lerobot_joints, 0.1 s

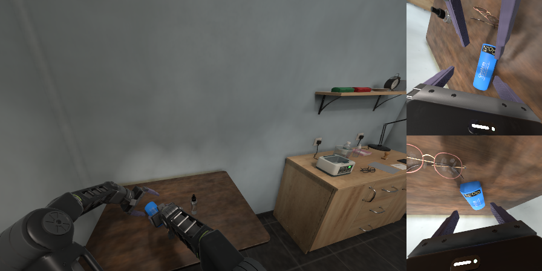R joints -62 76 4 58 -24 16 4, 389 531 93, 29 71 -65, -95 29 -10, 88. L joints -61 -21 -115 99 13 44 2, 393 609 106, 62 -11 -78, -76 19 -63, 110. Torso joints 441. Camera 51 52 740, 80 48 -35, 52 -86 0
{"right_j1.pos": -61.7, "right_j2.pos": 75.8, "right_j3.pos": 4.2, "right_j4.pos": 57.6, "right_j5.pos": -23.6, "right_j6.pos": 15.8, "right_j7.pos": 3.9, "right_grip.pos": 80, "left_j1.pos": -60.5, "left_j2.pos": -20.8, "left_j3.pos": -114.9, "left_j4.pos": 98.6, "left_j5.pos": 12.5, "left_j6.pos": 43.9, "left_j7.pos": 2.2, "left_grip.pos": 100, "t1.pos": 441.1}

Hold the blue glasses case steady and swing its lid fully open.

{"right_j1.pos": -62.5, "right_j2.pos": 79.2, "right_j3.pos": 3.1, "right_j4.pos": 55.2, "right_j5.pos": -24.9, "right_j6.pos": 12.3, "right_j7.pos": 2.9, "right_grip.pos": 80, "left_j1.pos": -61.5, "left_j2.pos": -22.8, "left_j3.pos": -115.6, "left_j4.pos": 97.1, "left_j5.pos": 11.9, "left_j6.pos": 45.2, "left_j7.pos": 2.3, "left_grip.pos": 100, "t1.pos": 441.2}
